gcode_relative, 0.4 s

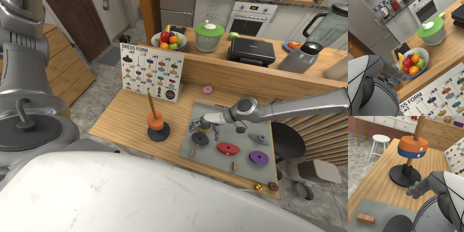R 377 -49 104, -34 5 -94, 16 99 0, 104, tips 8 -17 130, 25 116 133, 7 121 135, -11 44 71. L 570 362 524, 0 0 -100, -100 0 0, 104, tips 9 10 133, 25 -112 135, 7 -113 135, -11 -113 131. Base. Camera 121 22 655, 49 16 -86, 31 -95 0

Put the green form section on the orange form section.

T1 G91 G1 X-1.0 Y1.5 Z-46.9 A0.1 B-0.4 C0.5 S103.7
